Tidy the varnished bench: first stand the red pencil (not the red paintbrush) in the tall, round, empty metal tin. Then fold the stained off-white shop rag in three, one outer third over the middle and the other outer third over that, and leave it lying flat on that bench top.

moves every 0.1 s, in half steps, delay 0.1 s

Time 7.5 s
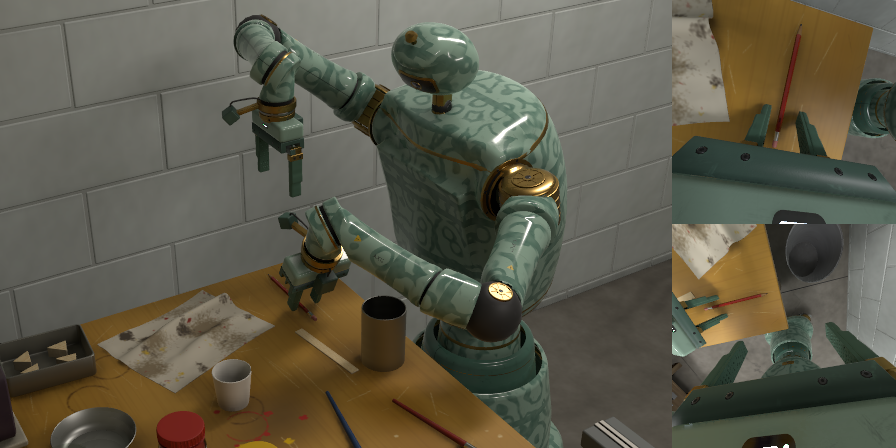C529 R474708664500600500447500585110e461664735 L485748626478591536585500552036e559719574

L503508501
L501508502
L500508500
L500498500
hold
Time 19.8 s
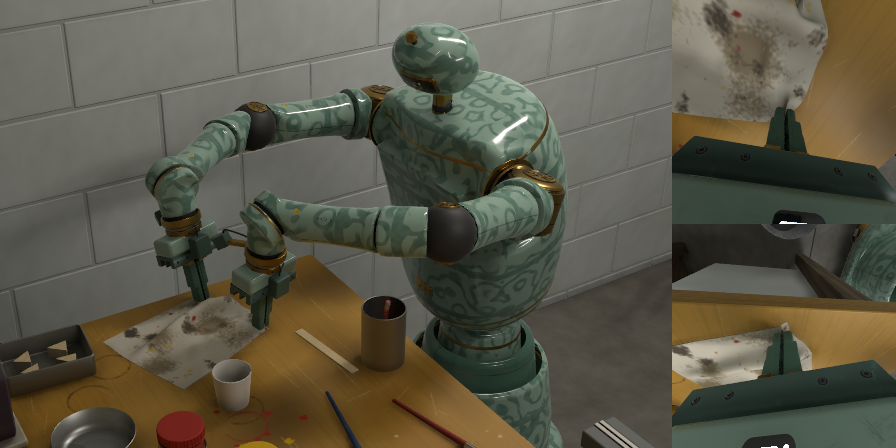C529 R440749630520597483565500576002e459698706 L467750611490599508565500576003e541691585

L500506500
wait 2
R503500503500502500500 L504500501
R508492506 L509492503500502500500
R517478514500504500500 L516478505500504500500
R526466521500506500500 L526466509498506501500
R536468528499510498500 L536468514497510499500
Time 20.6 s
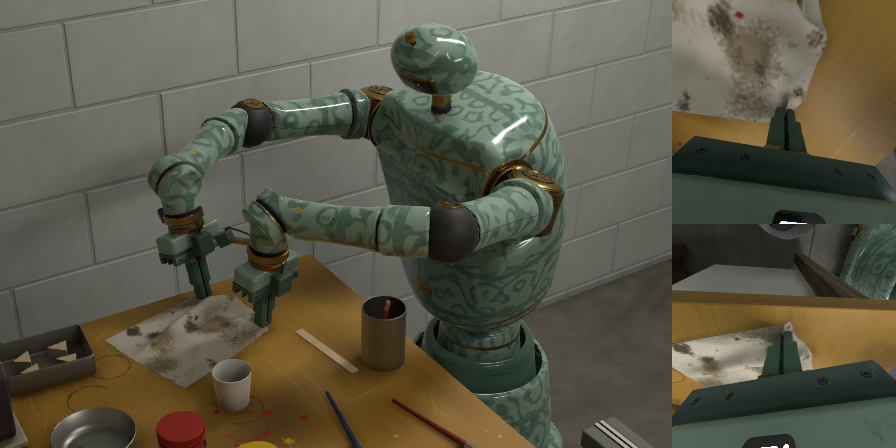C529 R442748631519597483567500575002e457697709 L469748612491599508566500575003e543689584

R546480534499512498500 L543478518499512498500
R556488539499514498500 L548488520501514497500
R563494541499514498500 L552492524502516499500
R566496544502516499500 L554494525500516500500
R566496544502516499500 L554496525500516500500
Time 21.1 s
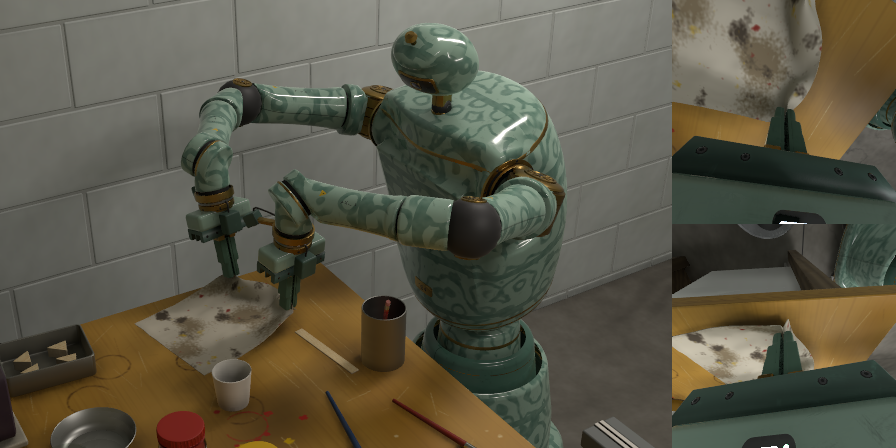C529 R455742640517596480575501566002e450693724 L481742616492599509574500567003e551686581

R563496541501514497500 L552496524499516498500
R558496536501514497500 L546496521501514497500
R542498527499510498500 L535498516502510499500
R527500519500506500500 L523500512500508500500
R513500508502504499500 L510500505
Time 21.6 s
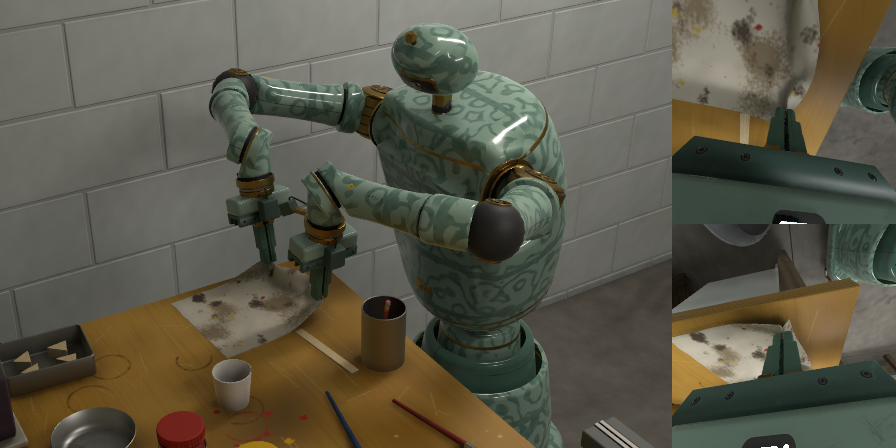C529 R470742650514596478583501556002e448691734 L493742622493599510582500557003e559685578

hold
hold
R503500501
hold
hold
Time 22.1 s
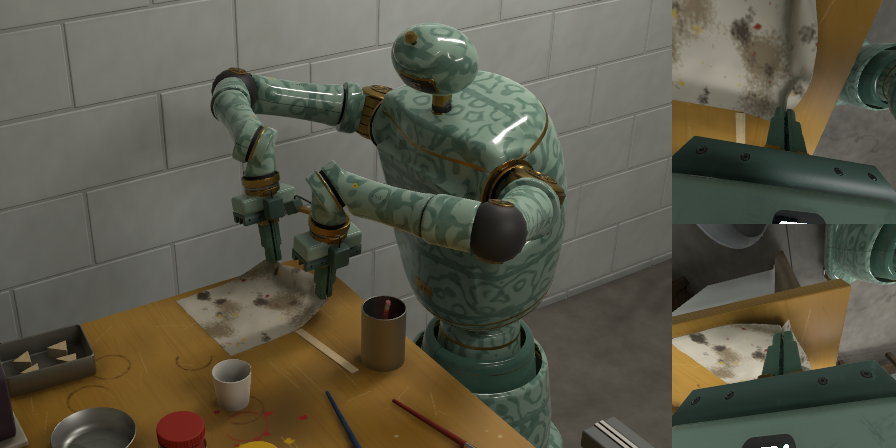C529 R472742651514597478584500555002e448691734 L494742622493599510583500555003e559685578

R495496497499498498500 L497496497501500497500
R489492491501498496500 L489492493503498497500
R476488483506496492500 L476490483506496494500
R464486474507494489500 L462488472507496489500
R456494468508496487500 L454496468508496487500
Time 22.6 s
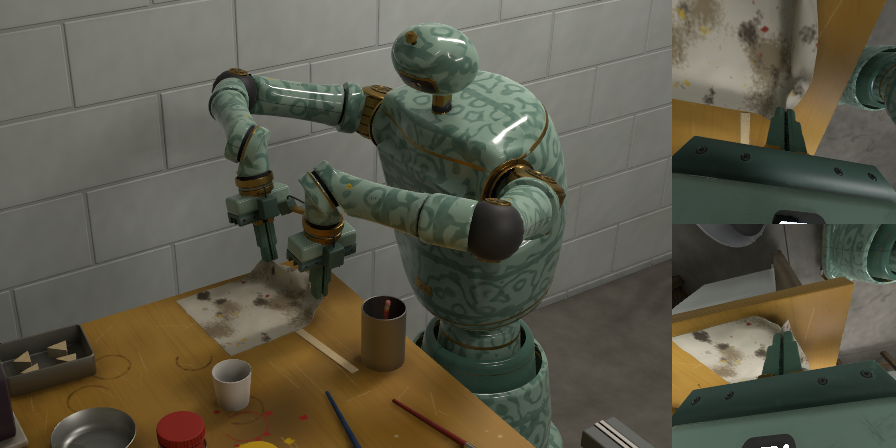C529 R469740649518596480583496556002e448691732 L492740621496599512583496556003e557685578

R454508468510498486500 L455510470510498486500
R462522472509500489500 L464522472508498487500
R470530478508500491500 L471530476507498489500
R481526487505500494500 L481528485505500494500e474514510
R489518493503500497538 L487520493501500497538
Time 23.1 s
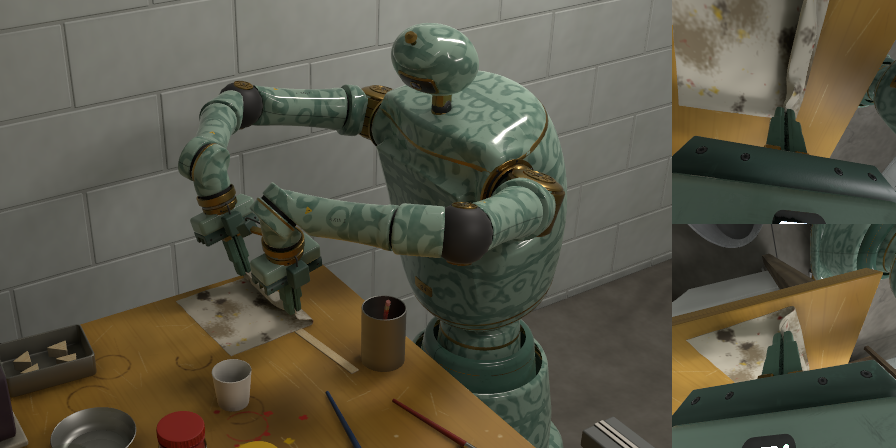C529 R458743641530595489580481557002e452694719 L480744613508597521580481557003e546689582

R495510497 L495508497
L499502498500500500500
hold
hold
hold
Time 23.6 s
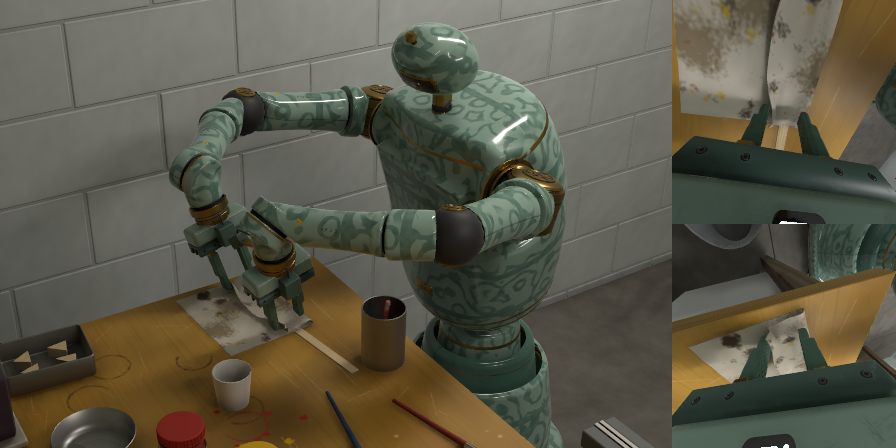C529 R456746640532594491579479557040e453695717 L479747611510597522580479557041e544691584

R494498495499500503500 L494498495499500503500
R484496488495500506500 L484496490497500505500
R470496478492500509500 L471496480494500508500
R457494472491500511496 L461496468491500511496
R448494468490500514500 L452494461490500514500
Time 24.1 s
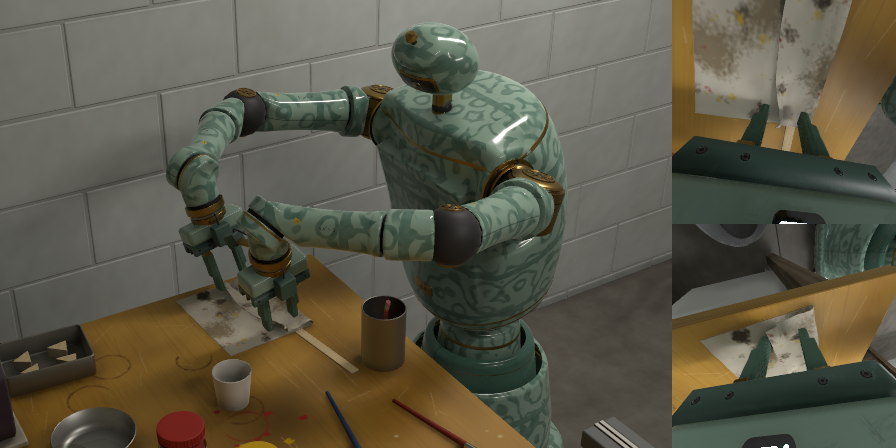C529 R453746638528595488580484558040e454695715 L475746609506598520580483557041e543691584

R446492469490500514497 L451492457490500514497
R449490472492500513500 L453492458489500512500
R452490475493500513500 L458492461491500511500
R465492482494500508500 L470494472494500508500
R480496490495502506500 L482496483495498506500
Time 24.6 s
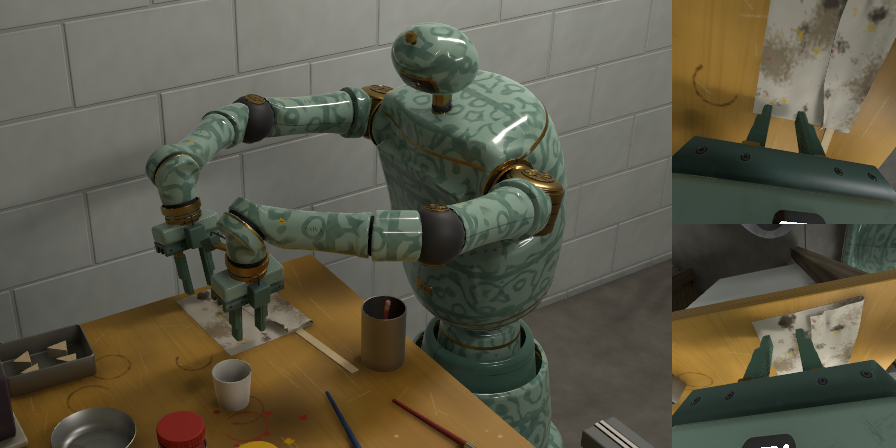C529 R439744630517596480581497559033e459695707 L462744598496599512582497558033e537693588

R490498495 L491496492
L497496499
hold
hold
L523492520505502494500
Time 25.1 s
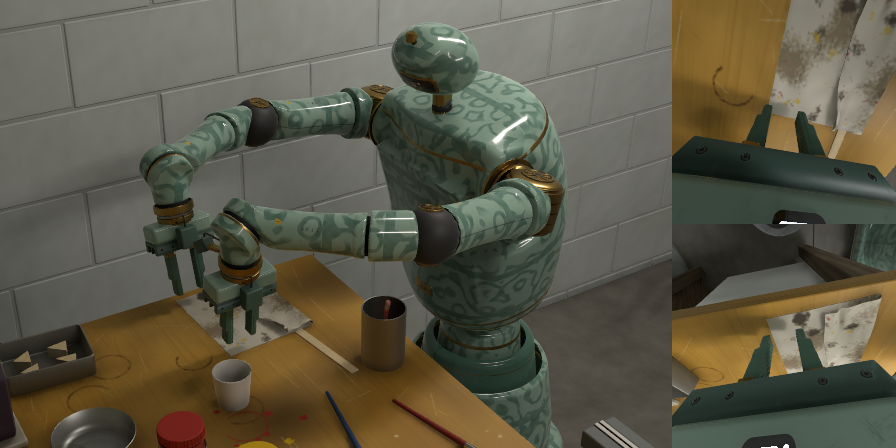C529 R436744628515596478582500558033e460696705 L459744596493599510581500558033e536693589

L547486542509502489500
L569484552512500486500e536474480
L582488554514500483500
L581494550512500484500
L571500545510500486500
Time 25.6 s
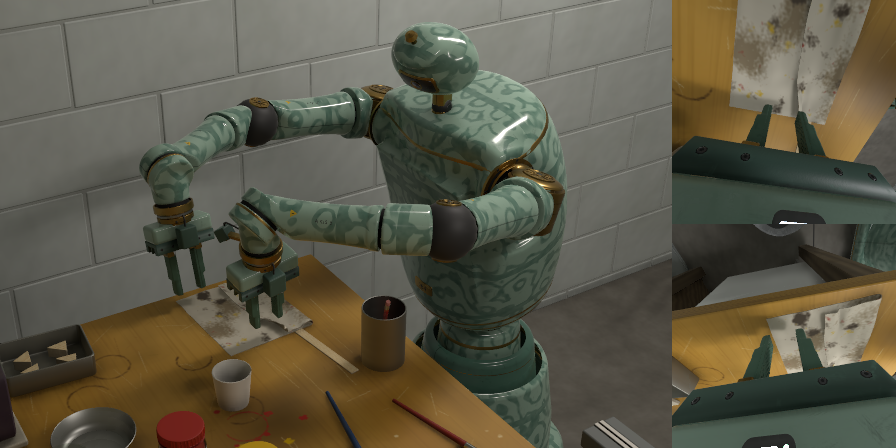C529 R436743628515596478582500558033e460696705 L473741605503598517581488557033e543689585

L553508536
L537516524503500495500
L519520513
L505520503
R501498502 L494516495
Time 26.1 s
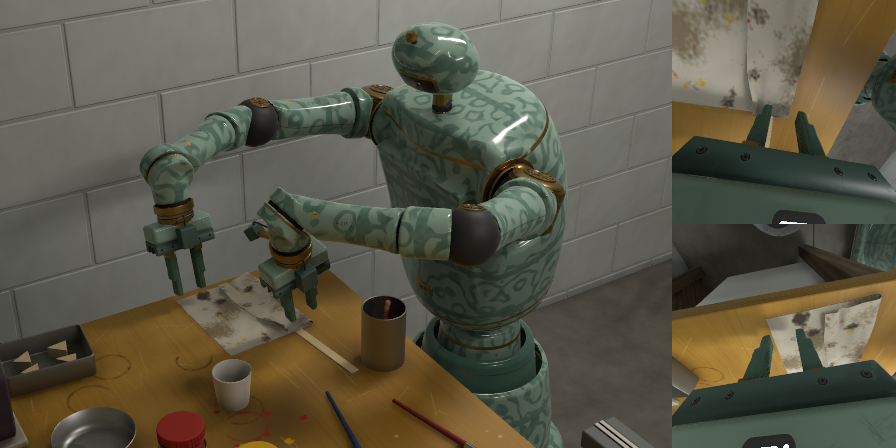C529 R436743628515596478582500558033e460696705 L485745613509597522580480557033e550689581

L489512491
L484504488
L483500486
L481500487
L481498487
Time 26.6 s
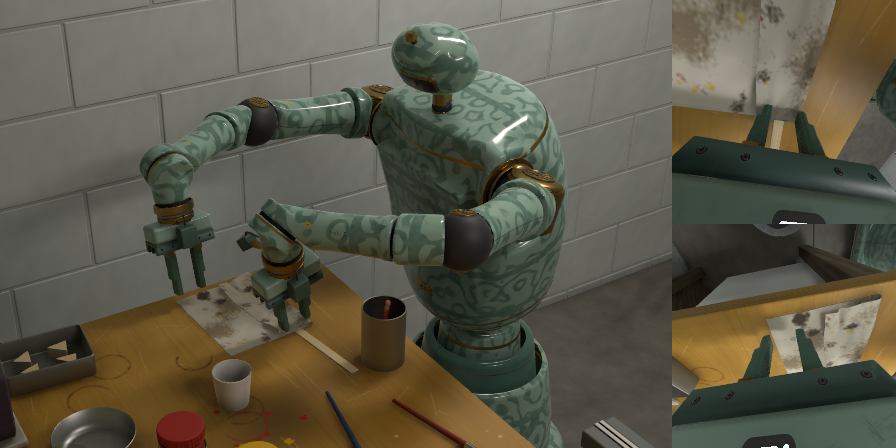C529 R436743628515596478582500558033e460696705 L482747610510597522580479557033e547692581

L484488490499500503500
L487480492497500505500
L476476483492500509500
L458478473490500514500
L439488465488500516500
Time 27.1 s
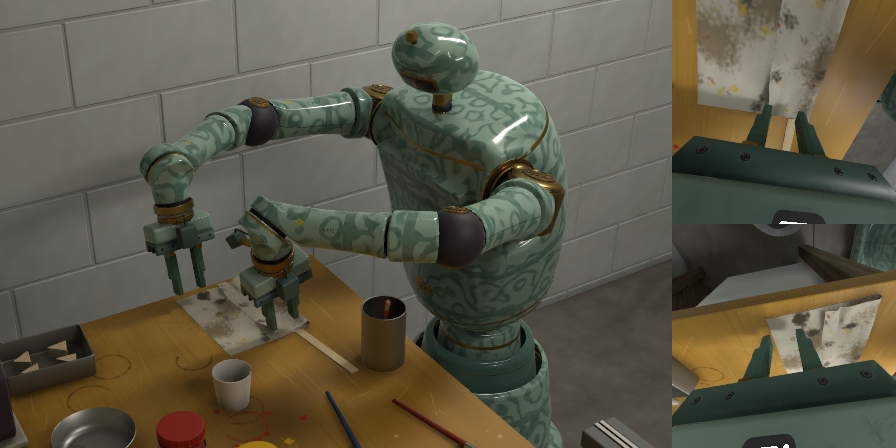C529 R436743628515596478582500558033e460696705 L476744607506598520580483557033e544691583

L426500458486500517500e462504527
L432506465490500514500e462510527
L448506475493500511500e469512522
L470506486e481508514
L490500495e493506504
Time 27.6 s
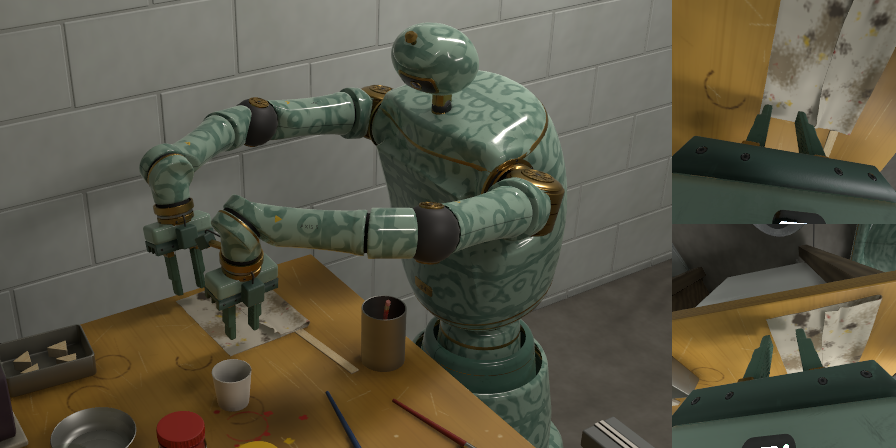C529 R436744628515596478582500558033e460696705 L459744598494599511582498558033e535693590

L500498500499500503500e501502497
hold
hold
R500500500 L501502502
R500512500 L500512500
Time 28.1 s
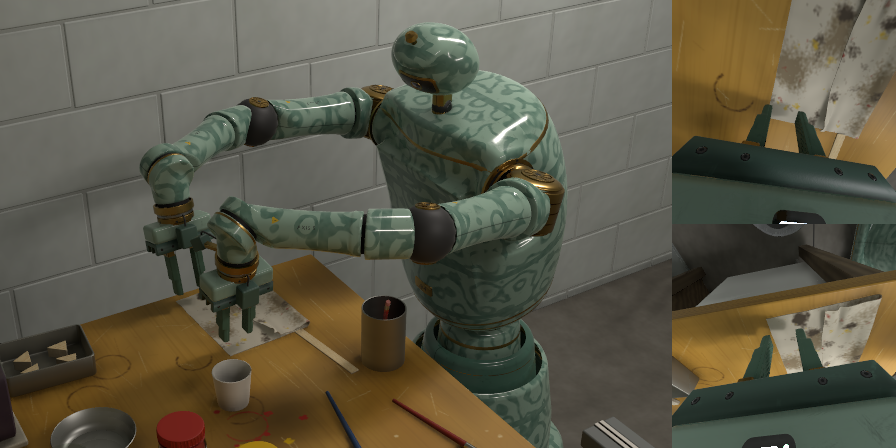C529 R436743628515596478582500558033e460696705 L458744597493599510582500558033e534693590

R499522498502500499500 L500522500
R499524498 L500524500498500501500
R501520497 L500520500
R502512499 L501512502
R502508499 L501506502
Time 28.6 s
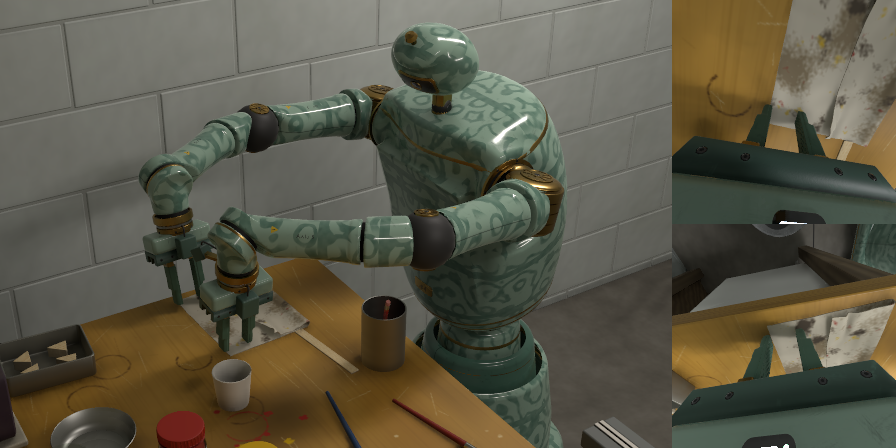C529 R435748627515597479582499558033e460699704 L457749597493599510582501558033e534696590

R502506499 L501506502500500500497
R500506500500500500497
R500506500500500500508
hold
hold
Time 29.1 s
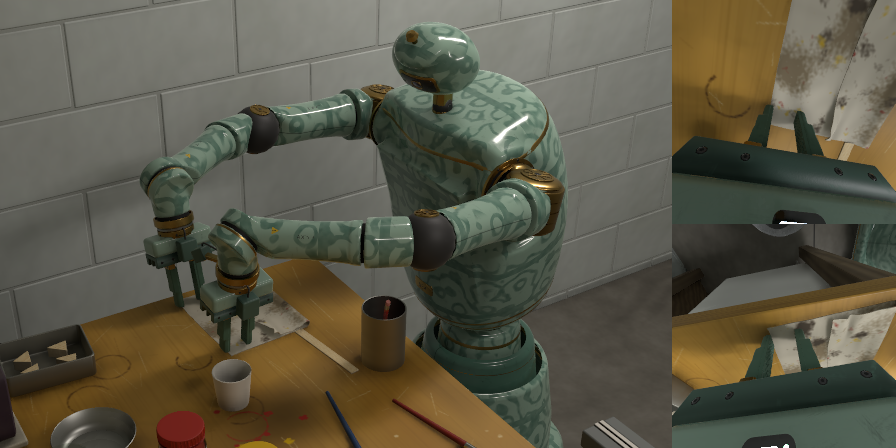C529 R436749627515597479582500558031e460699704 L457749597492599509582501558030e534696590

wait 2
R500504500500500500495 L500506500500500500495
hold
L500506500500500500495
R500506500500500500495
L500506500500500500495
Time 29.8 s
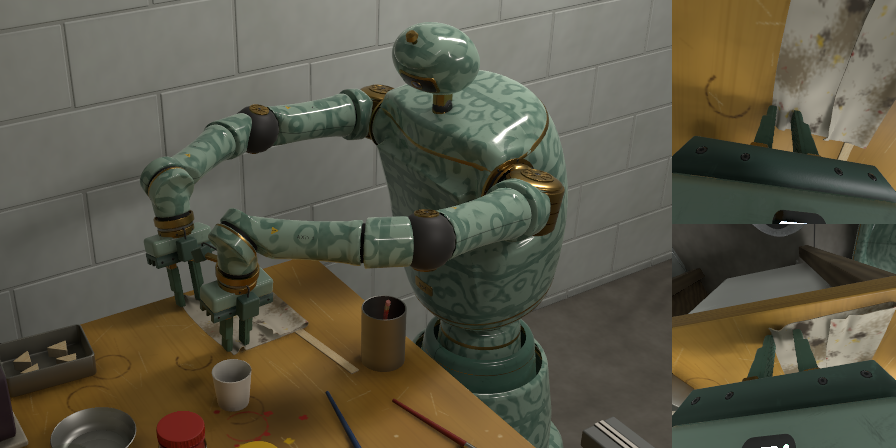C529 R436749627515597479582500558026e460699704 L457749597492599509582501558022e534696590

R500504500500500500495
L500506500500500500495
R500506500502500499495
L500506500502500499497
R500506500500500500497
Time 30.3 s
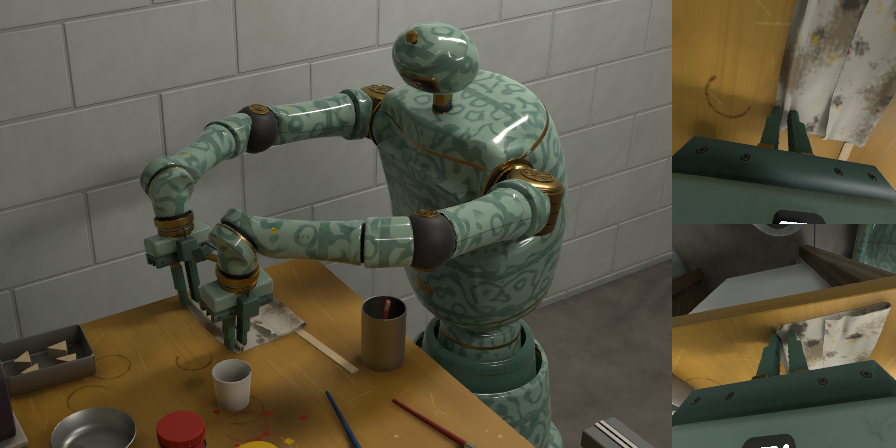C529 R436749628515597479582500557012e460699704 L457749597492599509582501558012e534696590

L500506500499500498497
R500504500500500500497
L502506499500500500500
R499506498
hold
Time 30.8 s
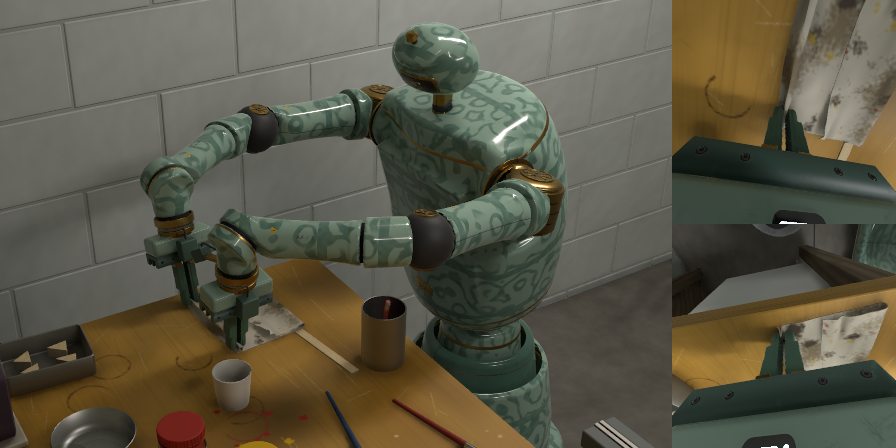C529 R436749628515597479582500557006e460699704 L457749597493599509582501558006e534696590

R500506500 L500506500
hold
hold
R503496501 L503496501
R508486504 L508486504
R515468508499500503500 L516468512498500501500
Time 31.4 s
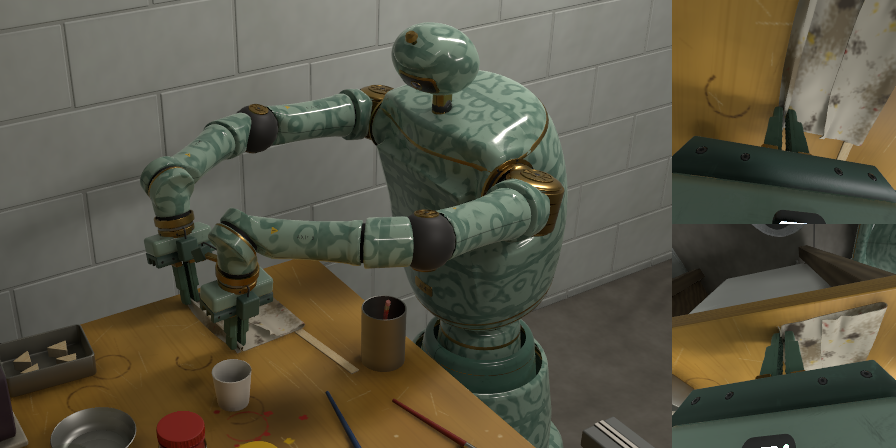C529 R436749628515597479582500557006e460699704 L458749597493599510582500558006e534696590

R522456516497500505500 L528454521497500505500
R531458524494500508500 L538456528494500508500
R538472526491500511500 L544470532491500511500
R540492527490500514500 L549490535492502513500
R538508528490500514500 L549506535492502513500
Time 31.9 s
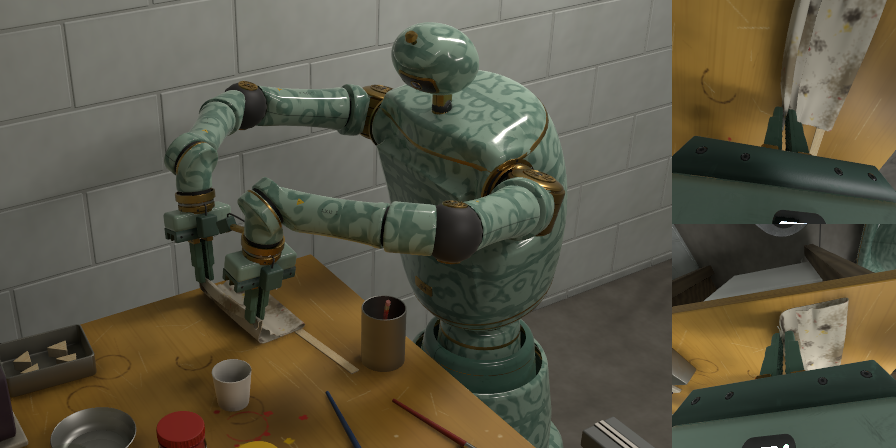C529 R443740633507596474582510557006e454692716 L467740604486599504581510557006e543689584

R534520523493500511500 L543520530493500513500
R529526520494498508500 L536526526495500510500
R519524515 L524522517497500505500
R511516509499500503500 L514514510499500503500e506498498
R506506505 L506506505
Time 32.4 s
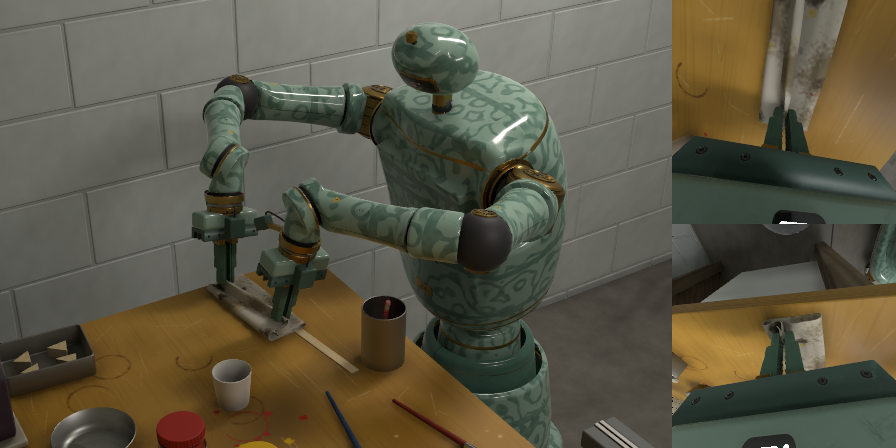C529 R450746638499595468580520557006e449693728 L476745610477597499580520556006e554690578

hold
L503500501
hold
R502500499498500501534 L500500500500500500534
hold
hold
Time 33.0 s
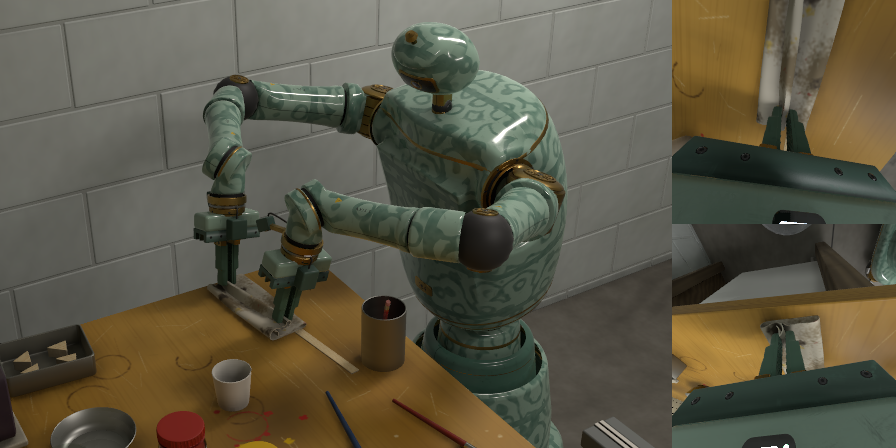C529 R451746638498595468580521556020e449693728 L477746610476597499580520556024e554689578

hold
R501498502 L503498503
R508496506501500497500 L509496508499500498500
R517494514503500495505 L518494511501500496504
R526484523505500494500 L531484518505500494500
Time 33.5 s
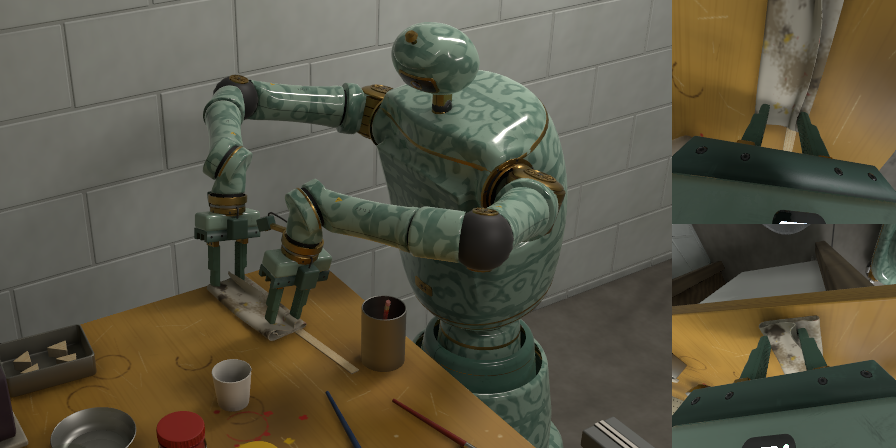C529 R451746638499595468580520556040e449693729 L477746611477597498580520556040e554689578

R534472533504500492517 L542472520504500492518
R529450539503500495500 L546450513505500494500
R518432543503500495521 L545432503503500495520
R509422541 L542422493
R502422539502500499507 L536422489499500498508
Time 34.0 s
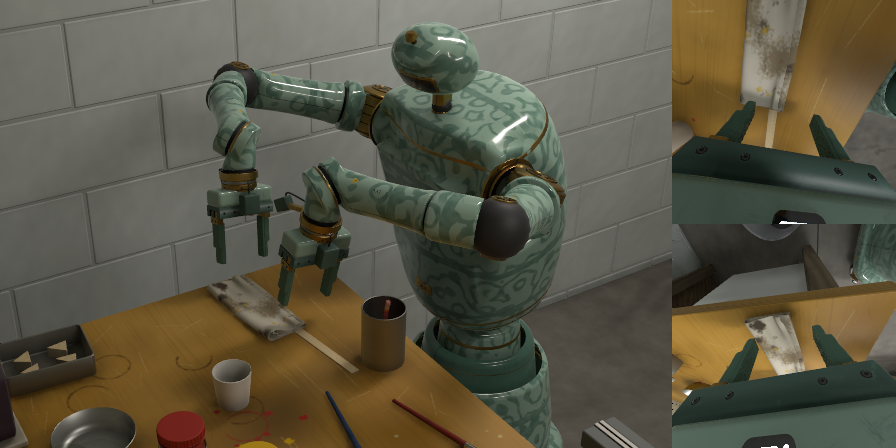C529 R458736647503595470581515557083e449687736 L487736614482598502581514557082e561683578

R501438529 L527438492500500500500
R502460518 L517460495
R499482509 L509480495
R499494503
hold
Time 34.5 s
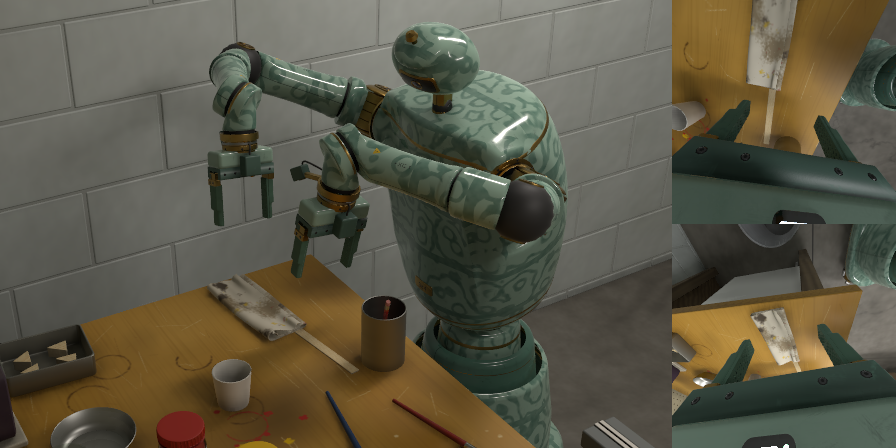C529 R458722654504596471581514557090e450680742 L494722612482598502581514557090e568677578

hold
L480510504502500499460
L459524503503500497460
L448536489506500492460
L445544473507500489460
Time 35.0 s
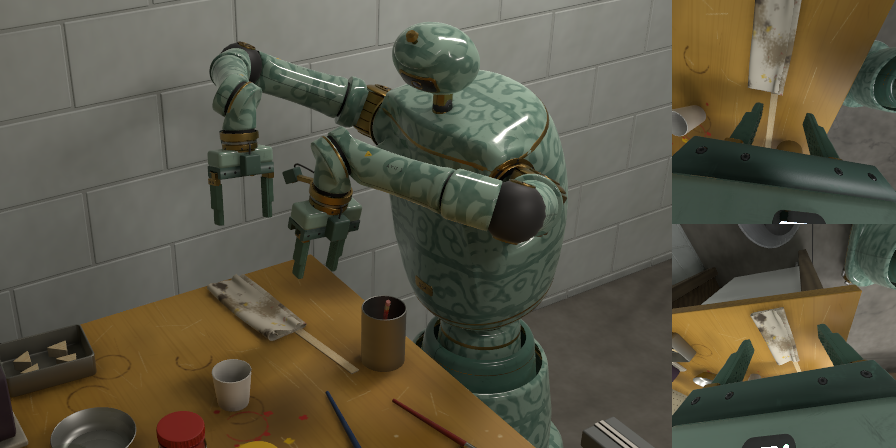C529 R458722654504596471581514557090e450680741 L489725612483599503581512557050e563678579

L448550468507500489468
L452554469508500491500
L463554476505500494500
L476550484503500497500
L487542492
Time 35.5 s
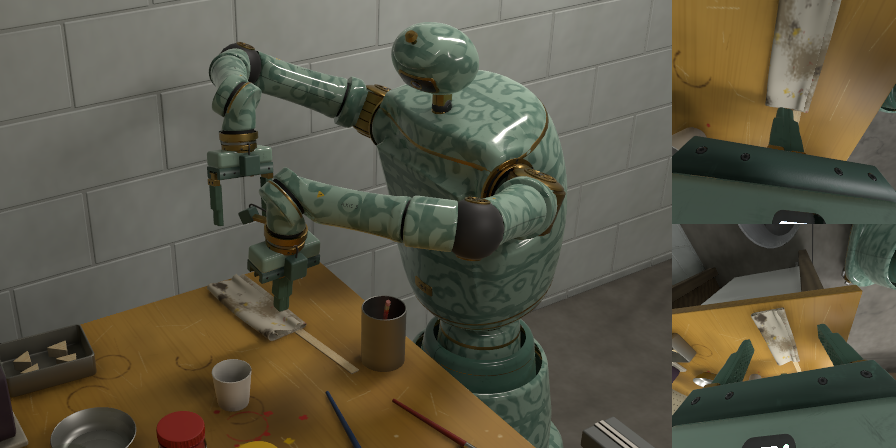C529 R458722654504596471581514557090e450680741 L476738605493599509582501557000e550687581

L494534495e493516498
L497528499e497508499
L499522498498500501500
L500514500
L500510500
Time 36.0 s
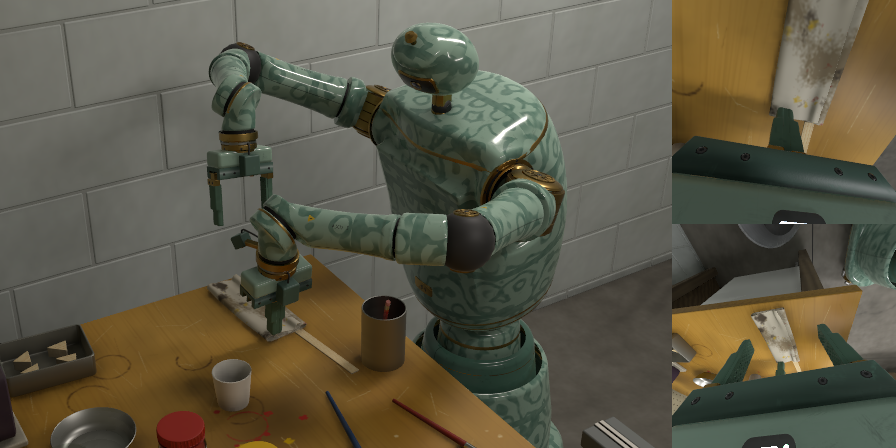C529 R458722654504596471581514557090e450680741 L474747603493599510582500557000e548691581

hold
hold
hold
L503484501
L503468501
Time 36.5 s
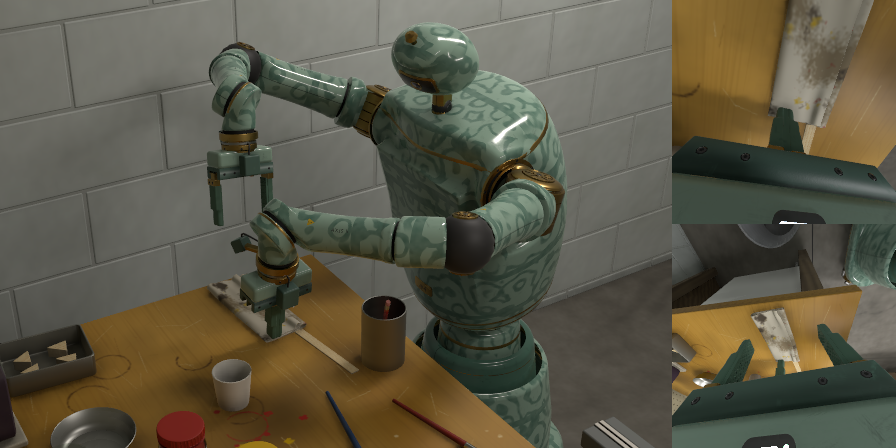C529 R458722654504596471581514557090e450680741 L473749603493599510582500557000e548692581

L507452502
L513440508499500503540
L524430516495500506540
L534426523494500508540
L544432528496500508540
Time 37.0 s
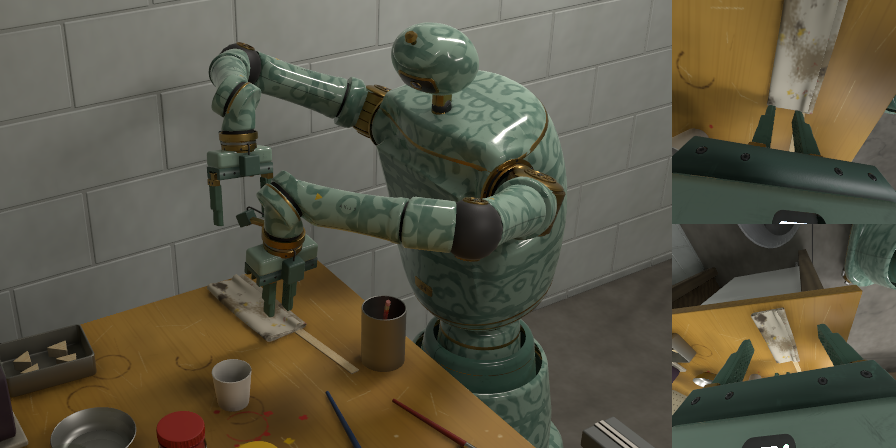C529 R458722654504596471581514557090e450680741 L476735605491599508582503557039e551685581

L547442529496500508540
L544456528495500506500
L537468524
L521482514
L508494504500500500500
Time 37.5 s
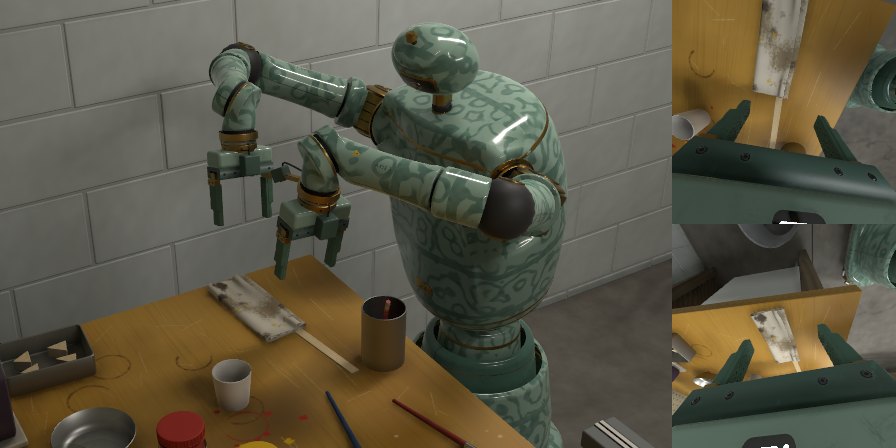C529 R458722654504596471581514557090e450680741 L488722612484599504581510557090e562677580

hold
hold
L501500502
hold
hold
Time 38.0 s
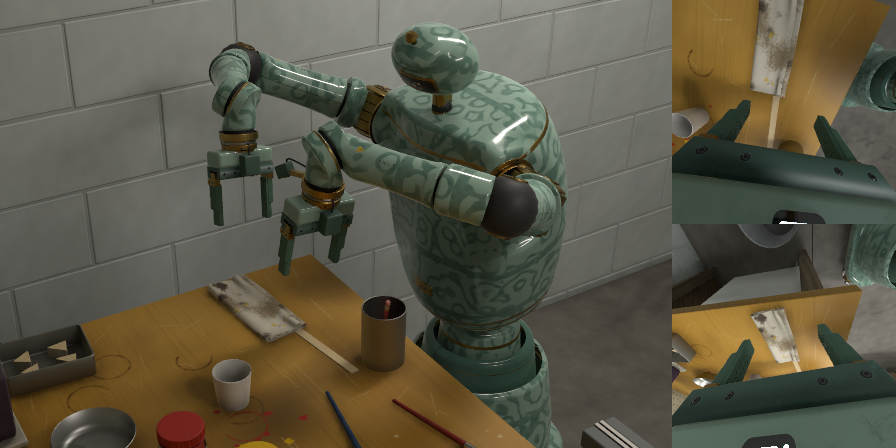C529 R458722654504596471581514557090e450680741 L488721612484599504581510557090e563677580

hold
hold
hold
hold
hold
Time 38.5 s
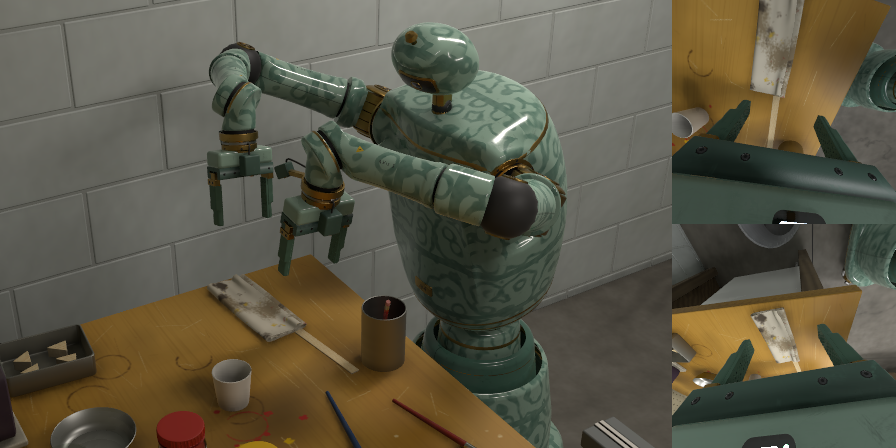C529 R458722654504596471581514557090e450680741 L488721612484599504581510557090e562677580

hold
hold
hold
hold
hold
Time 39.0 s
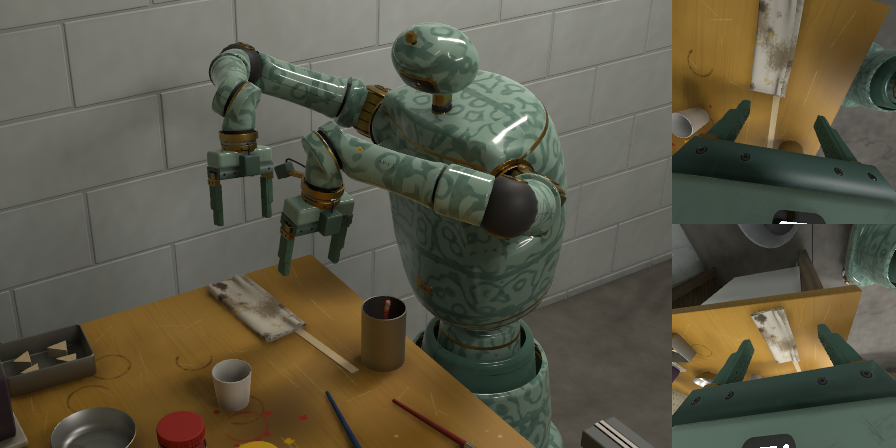C529 R458722654504596471581514557090e450680741 L488721612484599504581510557090e562677580

done
